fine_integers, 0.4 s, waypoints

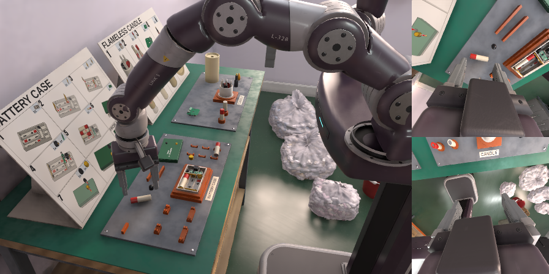R 276 -308 999, 0 0 -100, 0 -100 0, 94. L 552 199 860, -1 -1 -100, -89 -45 1, 61. Camera 295 755 1418, 14 -80 -58, -98 -18 0
27587,-30794,99878,-31402,0,22,9400,55169,19878,86024,26640,-16487,-22,6114

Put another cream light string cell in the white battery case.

27573,-30811,99874,-31393,21,28,9400,55522,19923,82843,26446,-16950,23,6114
